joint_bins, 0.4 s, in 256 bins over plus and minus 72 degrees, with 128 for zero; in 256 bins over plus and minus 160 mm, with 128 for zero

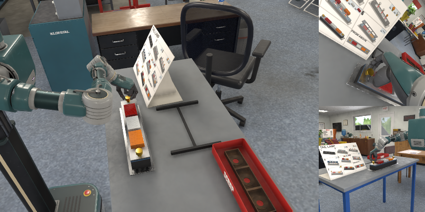R joints 78 11 -96 108 40 -88 96, 469 136 95, 0 1 -100, 100 8 0, 20, tips 15 29 124, 24 63 126, 6 64 125, -10 43 56, -22 42 51. Torso joints 727. Base. Camera 548 -891 828, 5 78 -62, 99 -11 -5

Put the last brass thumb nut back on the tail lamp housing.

126 104 131 95 152 88 195 12 128 128 128 128 128 128 128 128 128 128 128 128 128 128 128 129 128 128 128
